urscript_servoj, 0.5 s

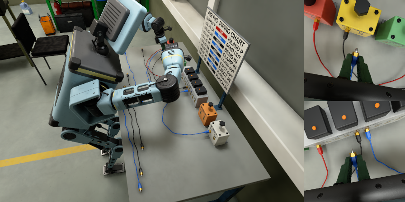R joints 135 15 -94 90 -91 87 -100, 556 -27 120, 26 -2 -97, -9 -100 0, 14. L joints 133 56 -92 104 87 -88 52, 558 306 118, 26 2 -97, 7 -100 -1, 14. Torso joints 355. Base. Camera 191 -851 861, 16 66 -74, 97 -23 0
servoj([2.3614, 0.2661, -1.6477, 1.5760, -1.5815, 1.5156, -1.7397]) # right
rq_move(223) # right
servoj([2.3219, 0.9706, -1.6023, 1.8137, 1.5125, -1.5281, 0.9116]) # left
rq_move(223) # left
set_torso([0.355])
set_base([0.000, 0.000, 0.0000])

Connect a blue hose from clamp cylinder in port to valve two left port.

servoj([2.2662, 0.2241, -1.7268, 1.4787, -1.6609, 1.3887, -1.8552]) # right
rq_move(255) # right
servoj([2.2331, 0.9180, -1.6904, 1.7262, 1.4441, -1.3569, 0.8171]) # left
rq_move(255) # left
set_torso([0.353])
